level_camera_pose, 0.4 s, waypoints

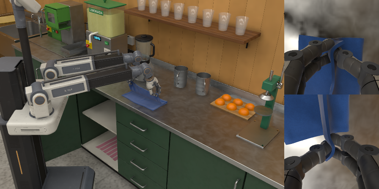R 114 1071 1922, 34 91 23, 64 -41 65, 0, tips 0 -7 146, 12 4 148, -12 4 147. L -78 1075 2115, -22 95 22, 70 0 71, 0, tips 0 6 146, 12 -4 147, -12 -5 147. Camera 2073, 0 49 87, 100 -1 0
R528768731534591523564459565000t500500500i500500500m500500500 L481769779478595522570500571000t500500500i500500500m500500500

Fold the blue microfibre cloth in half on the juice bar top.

R525772727527595518566469568000t500524486i500479489m500481490 L477773775478595522570500571000t500476486i500518490m500518490
